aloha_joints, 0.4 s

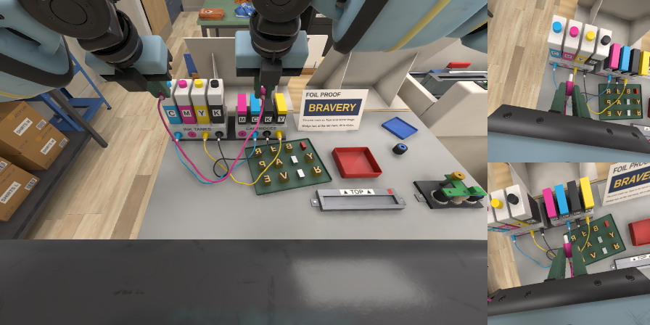R joints 129 21 -89 101 88 -91 80, 498 -41 273, 38 0 -92, 1 -100 0, 13. L joints 110 42 -66 118 73 -103 70, 495 182 276, 49 0 -87, 1 -100 1, 13. Torso joints 465. Base. Head 0 54. Camera 149 1 493, 58 0 -81, 0 -100 0
[1.915, 0.727, -1.148, 2.054, 1.278, -1.802, 1.225, 0.12, 2.248, 0.359, -1.552, 1.765, 1.530, -1.580, 1.396, 0.12, 0.465, 0.000, 0.000, 0.000, 0.000, 0.948]

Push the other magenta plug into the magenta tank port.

[1.916, 0.723, -1.149, 2.052, 1.278, -1.804, 1.227, 0.00, 2.247, 0.363, -1.551, 1.767, 1.530, -1.579, 1.395, 0.00, 0.465, -0.004, 0.026, 0.010, 0.000, 0.947]
